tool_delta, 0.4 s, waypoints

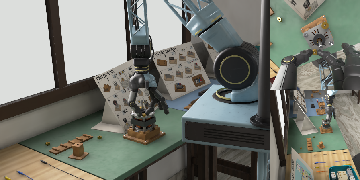R 6 587 1639, -1 100 0, 94 1 33, 12, tips 0 -19 175, 30 95 177, 0 16 178, -30 95 176. Base. Camera 1524, -2 29 96, 100 6 0

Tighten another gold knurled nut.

R500500500500501549488t500521491i500500500m500468484r500500500 B500500501
